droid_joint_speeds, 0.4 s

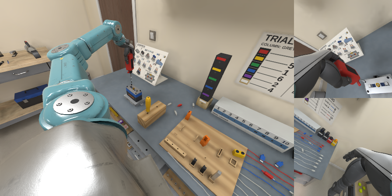R joints 117 93 -74 115 -88 92 -158, 369 -448 405, 0 0 -100, 100 0 0, 96, tips 15 -12 123, 21 106 124, 4 106 125. L joints 88 97 -71 65 82 -66 3, 341 765 291, -2 1 -100, -81 -58 1, 36, tips 15 -21 124, 22 -71 126, 5 -72 126. Torso joints 380. Base. Head 61 40. Camera 87 74 586, 37 67 -65, 87 -49 0

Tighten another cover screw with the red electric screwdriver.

[0.00, 0.00, 0.00, 0.00, 0.00, 0.00, 0.00, 0.00, 0.000, 0.000, 0.000, 0.000, 0.000, 0.000, 0.000, 0.000, 0.000, -0.03, 0.02, -0.05, 0.03, 0.03, 0.08, 0.02, 0.78, 0.000, 0.000, 0.000, 0.000, 0.000, 0.000, 0.000, 0.000, 0.000, 0.000, 0.000, 0.000, 0.000, 0.00, 0.00]
